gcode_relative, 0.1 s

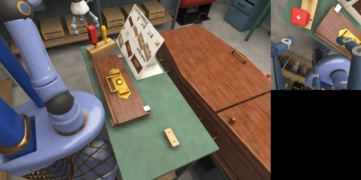R 265 405 277, 6 0 -100, 8 -100 0, 107, tips 0 -62 147, 53 31 147, -53 31 147. Base. Camera 187 -467 809, 25 56 -79, 92 -38 2

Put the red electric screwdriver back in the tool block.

M2
